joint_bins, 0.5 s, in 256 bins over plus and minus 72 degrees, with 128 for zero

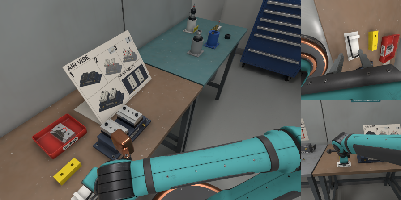R joints -27 -34 133 -21 57 133, 401 96 921, 50 -9 -86, 85 -12 50, 46. Camera 165 256 1525, 25 -69 -68, -94 -34 0

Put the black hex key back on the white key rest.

134 111 125 157 113 102 255
